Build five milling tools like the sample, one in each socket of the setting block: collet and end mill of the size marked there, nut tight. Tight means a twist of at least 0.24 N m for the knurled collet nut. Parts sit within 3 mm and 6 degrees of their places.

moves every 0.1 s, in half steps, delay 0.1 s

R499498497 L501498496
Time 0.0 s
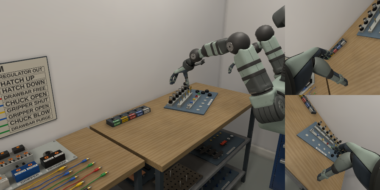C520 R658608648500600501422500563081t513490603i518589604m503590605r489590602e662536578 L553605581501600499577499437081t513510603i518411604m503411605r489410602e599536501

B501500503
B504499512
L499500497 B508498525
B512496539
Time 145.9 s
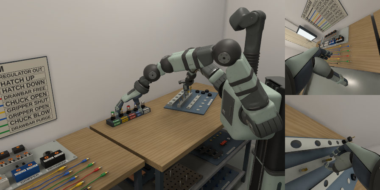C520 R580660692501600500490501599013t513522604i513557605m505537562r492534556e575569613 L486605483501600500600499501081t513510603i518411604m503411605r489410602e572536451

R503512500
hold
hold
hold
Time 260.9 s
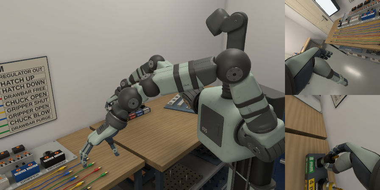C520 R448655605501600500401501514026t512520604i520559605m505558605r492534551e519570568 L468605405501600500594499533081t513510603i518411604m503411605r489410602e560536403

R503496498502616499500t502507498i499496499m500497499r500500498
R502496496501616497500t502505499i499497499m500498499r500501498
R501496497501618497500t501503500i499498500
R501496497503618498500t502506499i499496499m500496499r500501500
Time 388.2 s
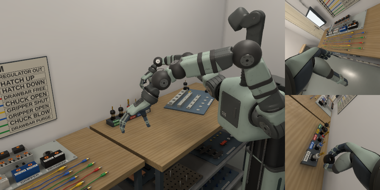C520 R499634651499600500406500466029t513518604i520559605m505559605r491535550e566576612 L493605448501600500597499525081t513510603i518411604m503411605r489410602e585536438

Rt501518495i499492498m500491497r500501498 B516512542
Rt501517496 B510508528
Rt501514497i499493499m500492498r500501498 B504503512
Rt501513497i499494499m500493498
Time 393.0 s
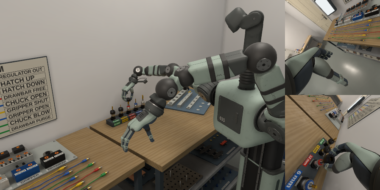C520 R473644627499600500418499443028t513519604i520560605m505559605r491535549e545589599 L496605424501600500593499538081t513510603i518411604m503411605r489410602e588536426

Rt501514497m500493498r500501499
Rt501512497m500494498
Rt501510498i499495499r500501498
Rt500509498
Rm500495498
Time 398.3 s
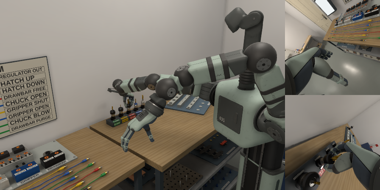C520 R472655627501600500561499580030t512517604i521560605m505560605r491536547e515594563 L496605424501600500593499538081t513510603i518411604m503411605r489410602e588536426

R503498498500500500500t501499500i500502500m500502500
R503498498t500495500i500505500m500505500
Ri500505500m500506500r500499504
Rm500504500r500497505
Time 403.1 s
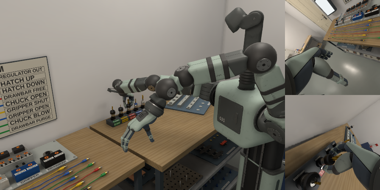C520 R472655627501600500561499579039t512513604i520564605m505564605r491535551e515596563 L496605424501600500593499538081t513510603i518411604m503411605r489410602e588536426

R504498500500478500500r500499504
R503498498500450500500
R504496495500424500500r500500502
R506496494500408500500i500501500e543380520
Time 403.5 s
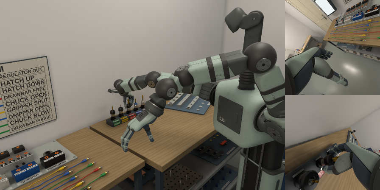C520 R472655628501600500547499588041t512512604i520566605m505566605r491534554e516588562 L496605424501600500593499538081t513510603i518411604m503411605r489410602e588536426

R505496497499398503500
R503498498499390503500
R503500498499384503500
R503500498498382501500
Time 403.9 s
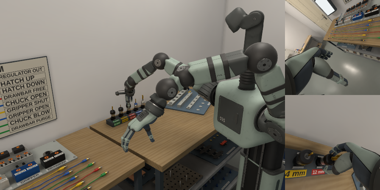C520 R472654627501600501477500597042t512512604i520566605m505566605r491534555e527565569 L496605424501600501593499538081t513510603i518411604m503411605r489410602e588536426

R503498498499382503500
R503496501499382503500
R503498501499380503500
R503498501499378503500
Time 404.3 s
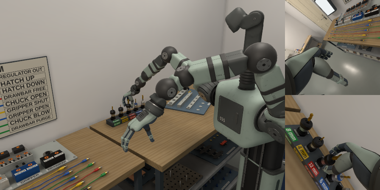C520 R472655627500600500412500547042t512512604i520566605m505566605r491534555e538562582 L496605424501600500593499538081t513510603i518411604m503411605r489410602e588536426

R503500501501386502500t501503500i500497500m500497500
R504500503500402500500t501505500i500495500m500495500
R505500502500420500500t500505500i500495500
R508498502501442502500t500499500i500495500m500495500
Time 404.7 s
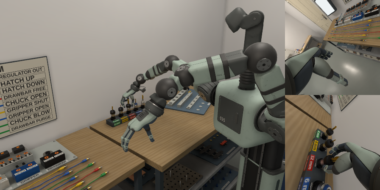C520 R472655626499600500405499470037t513514604i520564605m505563605r491534555e543579595 L496605424501600500593499538081t513510603i518411604m503411605r489410602e588536426

R508496502501468502500t500505500i499499500m500498500
R506496499500500500500t501518497i499494499m500494498r500500498
R504496495499528498500t503532490i498486496m500487495
R503496494500552500500t503531488i498484495m500485494r500500497
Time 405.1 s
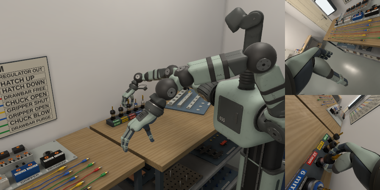C520 R473655628499600500415499447029t513519604i520560605m505559605r491534555e544591599 L496605424501600500593499538081t513510603i518411604m503411605r489410602e588536426

R503494496500568500500t504527490m500486495e482404460
R503494498500588500500t504523493i499486497m499488496r500500498
R503494498502606499500t503518495i499490498m499491498r500500498
R505494497502616499500t503513497i500493499m500494499r500500498
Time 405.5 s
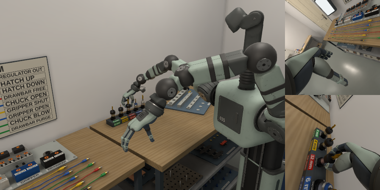C520 R472655627499600500400499491026t512520604i519559605m505558605r491534552e541573591 L496605424501600500593499538081t513510603i518411604m503411605r489410602e588536426

R505496497502618499500t502509498i499494499m500495499r500500498
R503496498501618497500t502506499i500496499m500496499r500501498
R503496498501618497500t502505499m500497499
R502496499502618499500t502504499i500497499m500498499r500501499
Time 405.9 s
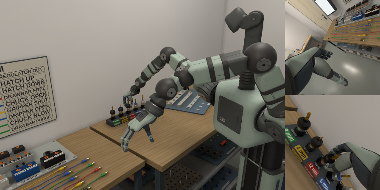C520 R472655627500600500426500568028t512519605i520560605m505559605r491534549e534561576 L496605424501600500593499538081t513510603i518411604m503411605r489410602e588536426

R502496499502618499500t502503499r500500501
R501496497502614499500i499498500r500500502
R502498499502610499500t502507499i499497500m500497499
R502500499502600499500t502512498i499495499m500495499r500501500
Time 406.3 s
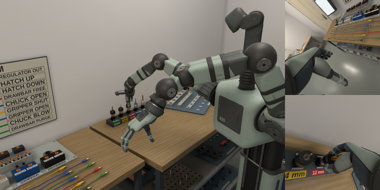C520 R473655627500600501499499600029t512517604i520559605m505558605r491535549e523570565 L496605424501600500593499538081t513510603i518411604m503411605r489410602e588536426

R503500498500586500500t503515497i499493498m500494498r500500499
R504500495498560501500t501507499i500497499m500498499
R504500495500534500500t500499500i500501500m500501500r500499500
Rt500498500r500500501
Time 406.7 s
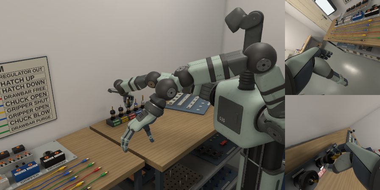C520 R472655627501600501556499583027t512518604i520559605m505558605r491535549e515593562 L496605424501600500593499538081t513510603i518411604m503411605r489410602e588536426

Ri500501500m500501500
R505498497498502501500t501499500i500502500m500501500
Rt501498500i500502500m500502500
R504498500500500500500t501495500i500506500m500506500
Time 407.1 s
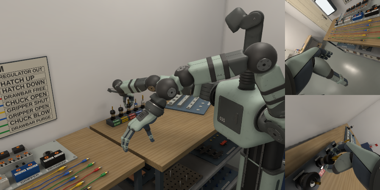C520 R472655627501600501561499579032t512516604i520561605m505560605r491535550e515596563 L496605424501600500593499538081t513510603i518411604m503411605r489410602e588536426

Rt500496500r500499503
Rt500498500r500499504
Rr500499504
R503498498498482501500
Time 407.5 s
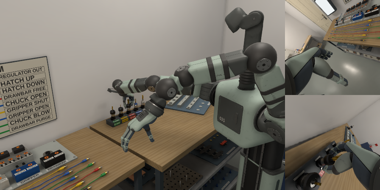C520 R472655627501600501561499579041t513512604i520566605m505566605r491534553e515597563 L496605424501600500593499538081t513510603i518411604m503411605r489410602e588536426

R504498500498454501500
R505494497500430500500
R506494494500414500500
R504496495501404502500
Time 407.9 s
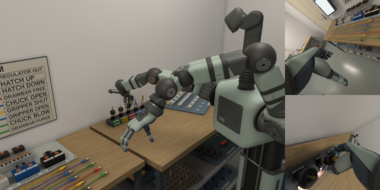C520 R472655628501600500536500593042t513512604i520566605m505566605r491534555e517583564 L496605424501600500593499538081t513510603i518411604m503411605r489410602e588536426

R503498498499394503500e559414540
R502498499499386503500
R503498498499384503500
R503498498499382503500r500500501
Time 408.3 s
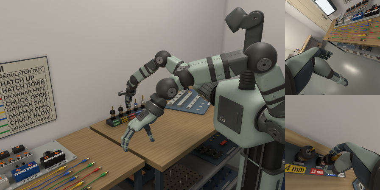C520 R472655627501600500462500593042t513512604i520566605m505566605r491534555e530564572 L496605424501600500593499538081t513510603i518411604m503411605r489410602e588536426

R503498498499380503500
R503498501499382503500
R502498503499380503500
R501498502501384502500t500502500i500498500m500498500
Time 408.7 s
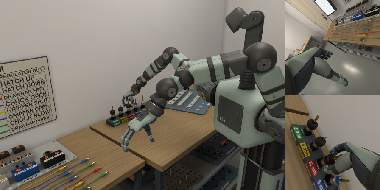C520 R472655627499600500406499533042t513512604i520566605m505566605r491534556e540564585 L496605424501600500593499538081t513510603i518411604m503411605r489410602e588536426

R504500500500398500500t500505500i500495500m500495500
R504500500500414500500t500505500
R508498502500436500500t500501500i500495500m500495500
R507496505501458502500t500503500i500499500m500499500
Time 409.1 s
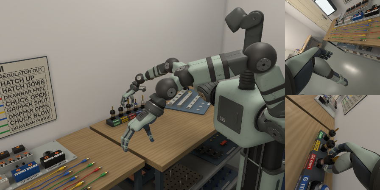C520 R472655626500600500408499461035t513515605i520562605m505562605r491534556e544583597 L496605424501600500593499538081t513510603i518411604m503411605r489410602e588536426

R506496499501490502500t501514497i499495499m500495498r500500498
R504498495500518500500t502528492i498487497m500488496
R503496494499544498500t503533487i498483495m500485494r500500497
R504494495500562500500t504529489
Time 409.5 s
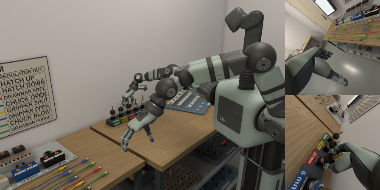C520 R472656627499600500413499450027t512520604i520560605m505559604r491534554e544589599 L496605424501600500593499538081t513510603i518411604m503411605r489410602e588536426

R505494497500580500500t505528490i499486496m499487496r500500498
R503494498500598500500t505523493i499488497m499490497r500500498e479404438
R503494498502612499500t504517495i499491498m500492498r500500498
R505496497502616499500t504512497i499494499m500495498r500500498
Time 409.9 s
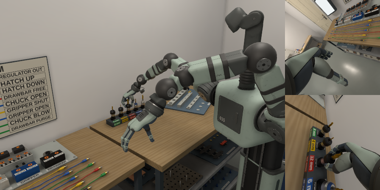C520 R472655627499600500400499503026t511520604i520559605m505558605r491534552e540570589 L496605424501600500593499538081t513510603i518411604m503411605r489410602e588536426

R503496498501616497500t503508498i499495499m500496499r500500498
R502496499501618497500t503506499i499496499m500497499r500501498
R502496499502618499500t502504500i499497500m500498500
R501496497503620498500i499496499r500501499
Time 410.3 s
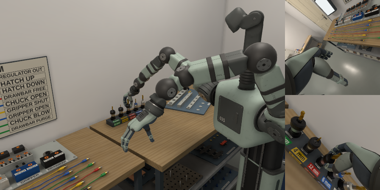C520 R472655627500600500435500576027t513519604i520560605m505559605r491534549e533561575 L496605424501600500593499538081t513510603i518411604m503411605r489410602e588536426

R501496497502616499500t502508498i499495499m500497499
R502496499502610499500t502508498i499496499r500501499
R503498501500604500500t502506499i500498500m500498500r500501500
R503498498500590500500t502507499i500497499m500498499
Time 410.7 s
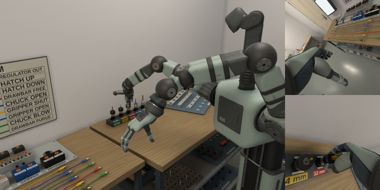C520 R472655628501600501512499599028t513518604i520559605m505558605r491535548e521573565 L496605424501600500593499538081t513510603i518411604m503411605r489410602e588536426

R504498495500572500500t501506499
R504498495500544500500t501502500i500499500m500499500
R504498495500522500500t501500500i500501500m500501500
Rt501499500
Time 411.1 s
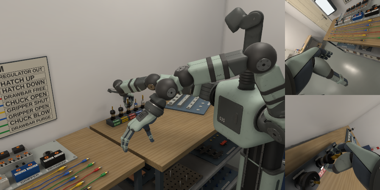C520 R472655627501600501558498581028t512518604i520559605m505558605r491536548e515595563 L496605424501600500593499538081t513510603i518411604m503411605r489410602e588536426

R505498497t501499500i499501500m500501500
R505498497498500501500t501499500i499502500m500501500
Rt501496500i500504500m500504500
Rt500495500i500505500m500507500r500499502
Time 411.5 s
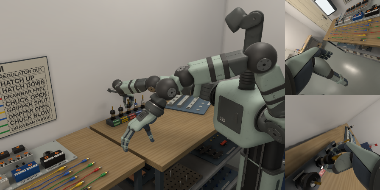C520 R472655627501600501561499579032t513516605i520561605m505560605r491536548e515597563 L496605424501600500593499538081t513510603i518411604m503411605r489410602e588536426

Rt500497500r500498505
Rm500503500r500498505
R504496500r500499504
Rr500500503
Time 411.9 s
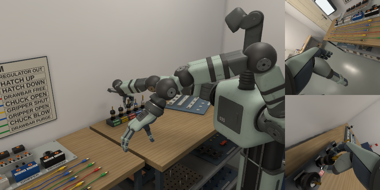C520 R472655627501600500561499579041t513512605i520565605m505567605r491534553e515597563 L496605424501600500593499538081t513510603i518411604m503411605r489410602e588536426

R504498500
R504498500
hold
hold
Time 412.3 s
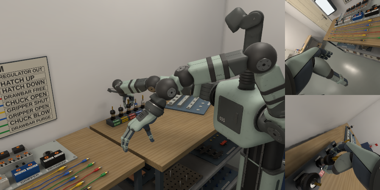C520 R472655627501600500561499579041t513512604i520566605m505567605r491534555e515598564 L496605424501600500593499538081t513510603i518411604m503411605r489410602e588536426

R503498498501480502500
R504498500501452502500
R504496495500426500500
R506494494500412500500e541380525
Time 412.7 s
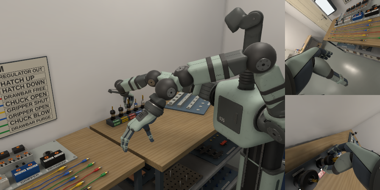C520 R472655628501600500542499591041t513512605i520566605m505567605r491534555e516590563 L496605424501600500593499538081t513510603i518411604m503411605r489410602e588536426

R504496495500402500500e554394534
R503498498498394501500
R502498499499386503500
R503500498499382503500
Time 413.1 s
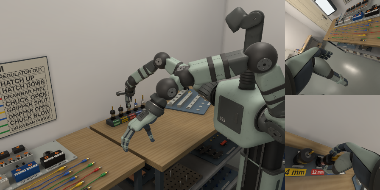C520 R472655627501600500471500596041t513512605i520566605m505567605r491534555e526567570 L496605424501600501593499538081t513510603i518411604m503411605r489410602e588536426

R503498498499382503500
R504498500499380503500
R503498501499380503500
R503498501499380503500
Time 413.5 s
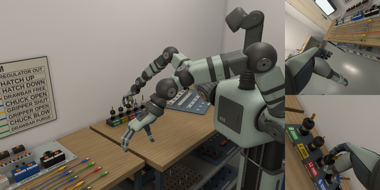C520 R472655627500600501409499541041t513512605i520566605m505567605r491534555e539562583 L496605424501600500593499538081t513510603i518411604m503411605r489410602e588536426

R503498501498386501500t500503500i500498500m500498500
R504500503500400500500t500505500i500495500m500495500
R505500502503418501500t500505500
R507498501501440502500t499500500i500495500m500495500
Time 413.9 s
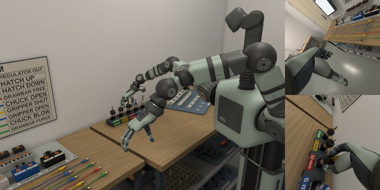C520 R472656627499600500408499460035t513515605i520562605m505563605r491534555e544583597 L496605424501600500593499538081t513510603i518411604m503411605r489410602e588536426

R507496501500460500500t500503500i500499500m500499500
R507496501500490500500t501515497i500495499m500495498r500500498
R505496497500518500500t502529491i499488497m500488496
R503496494500544500500t503534486i498482495m500484494r500500497
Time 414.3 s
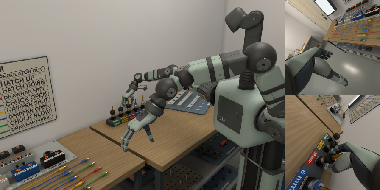C520 R472656628499600500415500448028t513520604i520560605m505559604r491534554e544591599 L496605424501600500593499538081t513510603i518411604m503411605r489410602e588536426

R504494495500562500500t504529489i498483495m499487495
R503494498500580500500t505526491i498484496m499488496r500500498
R503494498500598500500t505518495i499489498m499491498r500500498
R503494498502612499500t505515496i499492498m500494498r500500498
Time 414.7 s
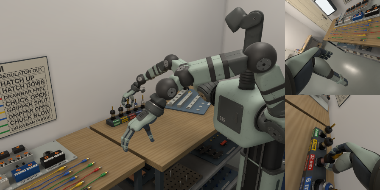C520 R472656627499600500400499493026t511520604i520559605m505558604r491534552e542575592 L496605424501600500593499538081t513510603i518411604m503411605r489410602e588536426

R503496498502616499500t504509498i499494499m500497499r500500498
R503496498501618497500t503507499i499495499r500501498
R502496499501618497500t502505499i499496499m500498500r500501498
R502496499502618499500t502504499m500499500
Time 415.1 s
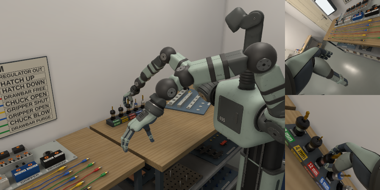C520 R473655627500600500428500569028t513519604i520560606m505558605r491535549e535561578 L496605424501600500593499538081t513510603i518411604m503411605r489410602e588536426

R502496499502620499500t502503499i499497499m501500500r500501500
R502496499502614499500r500500502
R502496499502606499500t502508499i499496499m500498499
R502498499502602499500t502514498i499494499m500496499r500499500
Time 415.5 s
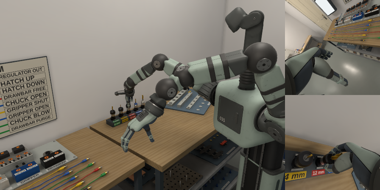C520 R472655628501600501501499600029t513518604i520559605m506559605r491535549e524568567 L496605424501600500593499538081t513510603i518411604m503411605r489410602e588536426

R502500499500590500500t503519495i499491498m499493498r500500498
R503500498500574500500t502513497i499494499m500496499r500501499
R505500497500546500500t502503500i500499500m500499500r500500501
R505500497500522500500t501499500i500501500m500501500
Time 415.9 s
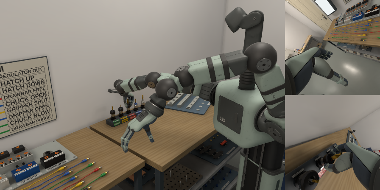C520 R472655627501600501558498582028t511519604i519559605m505558605r491535549e515595563 L496605424501600500593499538081t513510603i518411604m503411605r489410602e588536426

R505498497498508501500t501498500i500501500m500501500
Ri500501500m500502500
Rt501499500i500502500
Rt501497500i500504500m500504500
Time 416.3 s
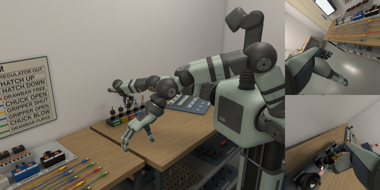C520 R472655627501600501561499580032t512516604i519560605m505560605r492535550e515597563 L496605424501600500593499538081t513510603i518411604m503411605r489410602e588536426

Rt501495500i500505500m500505500r500500502
Rt501497500m500505500r500499504
Rr500499504
R503498498500496500500
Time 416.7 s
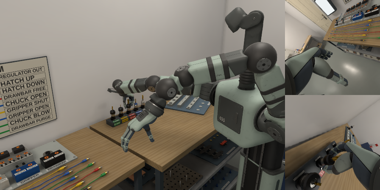C520 R472655627501600500561499580041t513512604i519565605m505565605r492534553e515597563 L496605424501600500593499538081t513510603i518411604m503411605r489410602e588536426

R504498500498472501500r500500502
R504498500498444501500
R505494497500422500500
R504494495501410502500
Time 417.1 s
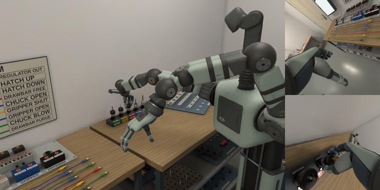C520 R472655628501600500537500593041t513512604i519566605m505566605r492534555e516587563 L496605424501600500593499538081t513510603i518411604m503411605r489410602e588536426

R504496495501400502500e555402538
R503498498501390502500
R503500498499384503500
R503500496498384501500
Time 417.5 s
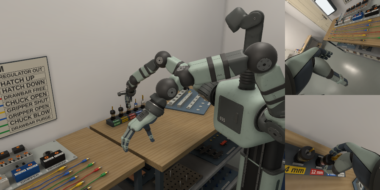C520 R472655627501600501465499594041t513512604i519566605m505566605r492534555e528566571 L496605424501600501593499538081t513510603i518411604m503411605r489410602e588536426

R503498498498382501500
R503498501499382503500
R504498503499380503500
R503498501499378503500
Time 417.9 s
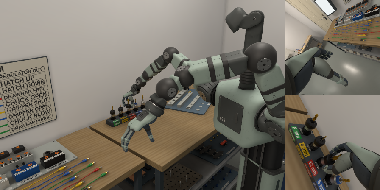C520 R472655627500600501403500525041t513512604i519566605m505566605r492534555e541565587 L496605424501600500593499538081t513510603i518411604m503411605r489410602e588536426

R503498501499388503500t500504500i500497500m500497500
R504500500500406500500t500505500i500495500m500495500
R505500502500424500500t500505500
R505498502500444500500t499500500i500496500m500495500
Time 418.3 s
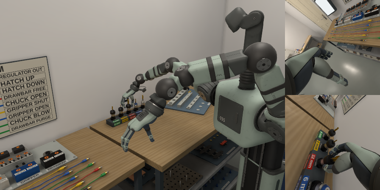C520 R472656627499600500407500462035t513515605i519562605m505563605r492534555e544579596 L496605424501600500593499538081t513510603i518411604m503411605r489410602e588536426

R506496503501470502500t500507499m500498500
R506496499500502500500t501519495i500493498m500493497r500500498
R506496494500530500500t503532489i499485496m500487495
R503494494500554500500i498484495m500487495r500500497
